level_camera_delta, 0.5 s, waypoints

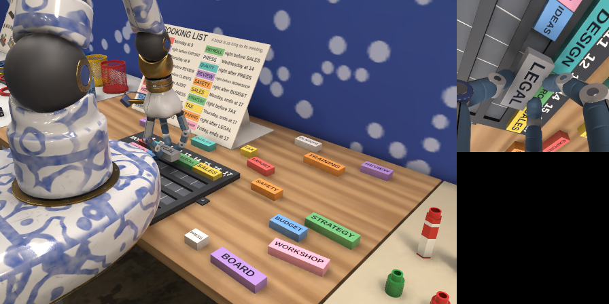R -138 445 935, 8 99 8, 68 -11 73, 31, tips 0 -31 147, 17 11 147, -16 11 147. Base. Camera 514, 0 44 90, 100 -1 0

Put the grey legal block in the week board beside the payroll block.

R494527506500500500485t500509498i499495499m501494499
